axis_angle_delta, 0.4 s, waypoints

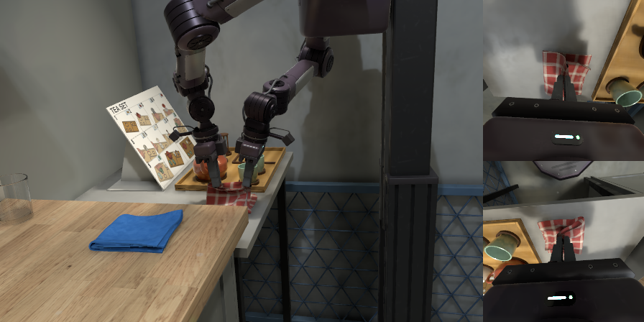R 293 -36 77, 24 -6 -97, 10 99 -4, 2. L 378 -42 75, -12 -2 -99, -10 -99 3, 3. Base. Camera 111 1169 515, 15 -94 -30, -99 -14 -7

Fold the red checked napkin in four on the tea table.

right position: -0.3 -4.0 -3.9; rotation: -0.96 0.12 -0.26 2.1; gripper: 0.6
left position: -0.3 -4.0 -4.0; rotation: -0.97 -0.15 0.19 2.4; gripper: 0.5
base: 0.0 0.0 0.0
